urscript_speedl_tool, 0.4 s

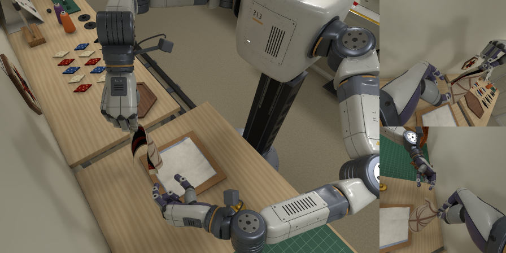R -135 502 365, 0 100 0, 1 0 -100, 0, tips 14 40 125, 17 52 126, 6 43 69, -10 41 61, -22 40 55. L -54 594 254, -39 32 86, 91 0 42, 24, tips 15 -19 124, 15 -74 125, 6 -43 74, -10 -40 66, -22 -39 60. Base. Camera 859, 0 81 58, 100 0 0

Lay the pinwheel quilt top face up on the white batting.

speedl(in_tool([0.000, 0.000, 0.000, 0.00, 0.00, 0.00]), a=5) # right
rq_move(255) # right
set_thumb([0.000, 0.000, 0.000]) # right
set_index([0.000, 0.000, 0.000]) # right
set_middle([0.000, 0.000, 0.000]) # right
set_ring([0.000, 0.000, 0.000]) # right
set_little([0.000, 0.000, 0.000]) # right
speedl(in_tool([0.000, -0.006, 0.016, 0.00, 0.00, 0.00]), a=5) # left
rq_move(202) # left
set_thumb([0.000, -0.010, -0.002]) # left
set_index([0.000, 0.007, -0.002]) # left
set_middle([0.000, 0.000, 0.000]) # left
set_ring([0.000, 0.000, 0.000]) # left
set_little([0.000, 0.000, 0.000]) # left
set_base([0.000, 0.000, 0.000])
